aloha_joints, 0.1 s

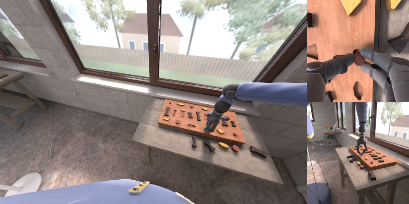R joints 99 44 -121 113 -65 -3 -18, 669 -262 78, -1 0 -100, -100 9 1, 8, tips 0 -17 176, 15 13 177, -15 14 178. Torso joints 711. Base. Camera 135 17 790, 68 21 -71, 29 -96 -1
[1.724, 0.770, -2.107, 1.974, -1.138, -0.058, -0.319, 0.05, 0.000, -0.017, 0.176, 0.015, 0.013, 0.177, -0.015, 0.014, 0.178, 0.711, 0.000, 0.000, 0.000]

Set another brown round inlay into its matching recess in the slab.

[1.720, 0.768, -2.107, 1.969, -1.133, -0.069, -0.322, 0.00, 0.000, -0.010, 0.174, 0.015, 0.008, 0.176, -0.015, 0.008, 0.175, 0.711, 0.000, 0.000, 0.000]
